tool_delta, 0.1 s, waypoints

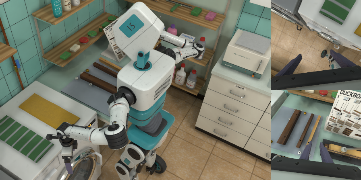R 71 1246 1632, -46 86 21, 41 0 91, 35. L -278 1307 771, 0 100 -1, -9 1 100, 128. Base. Camera 2254, 3 71 71, 100 -5 0

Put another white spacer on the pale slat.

R527453534502501497500 L500500500500500501500 B500500500
